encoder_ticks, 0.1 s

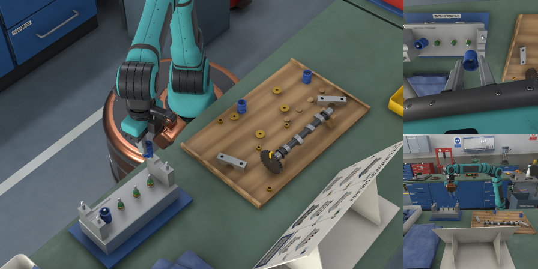R joints 72 10 74 0 95 -65, 281 -662 235, 0 0 -100, 12 99 0, 27. Camera 888 -1549 1533, -29 57 -77, 90 43 -2
2863,2167,2893,2049,3132,1312,27

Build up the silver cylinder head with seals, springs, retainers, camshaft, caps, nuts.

2900,2238,2803,2047,3152,1053,0
